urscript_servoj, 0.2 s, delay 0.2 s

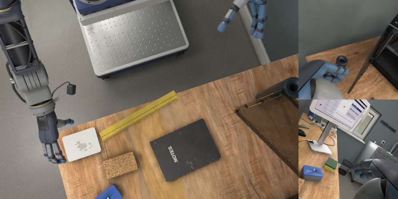R joints 41 30 8 122 -44 -34 41, 701 -350 172, 42 20 -88, 87 -37 33, 81, tips 13 -19 99, 18 98 99, 3 99 100, -11 99 97. L joints 15 -17 14 128 -21 20 118, 618 139 414, 73 -43 -53, -27 -89 35, 81, tips 13 10 103, 18 -89 104, 3 -89 105, -11 -90 102. Torso joints 480. Camera 787 -130 953, -16 6 -99, 32 95 0
servoj([0.7242, 0.5259, 0.1469, 2.1287, -0.7680, -0.5993, 0.7138]) # right
rq_move(0) # right
set_thumb([0.013, -0.019, 0.099]) # right
set_index([0.018, 0.098, 0.099]) # right
set_middle([0.003, 0.099, 0.100]) # right
set_ring([-0.011, 0.099, 0.097]) # right
servoj([0.2634, -0.3023, 0.2401, 2.2420, -0.3632, 0.3495, 2.0639]) # left
rq_move(0) # left
set_thumb([0.013, 0.010, 0.103]) # left
set_index([0.018, -0.089, 0.104]) # left
set_middle([0.003, -0.089, 0.105]) # left
set_ring([-0.011, -0.090, 0.102]) # left
set_torso([0.480])

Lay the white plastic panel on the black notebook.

servoj([0.7889, 0.6933, 0.2291, 1.9468, -1.2234, -0.4229, 0.8871]) # right
set_middle([0.003, 0.098, 0.100]) # right
servoj([0.2636, -0.3031, 0.2405, 2.2423, -0.3634, 0.3499, 2.0643]) # left
